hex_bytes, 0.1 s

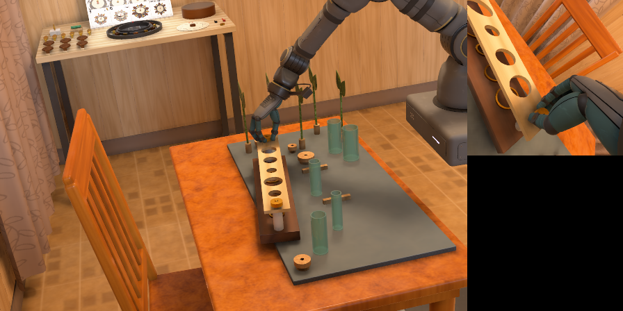R 8 734 1615, 0 100 0, -92 0 -39, 12, tips 19 26 103, 17 48 104, 3 54 105. Base. Camera 845, -5 43 90, 99 11 0

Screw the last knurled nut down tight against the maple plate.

7FC801802800800800FFF7D77FF80D8008008008017E97F9800800800
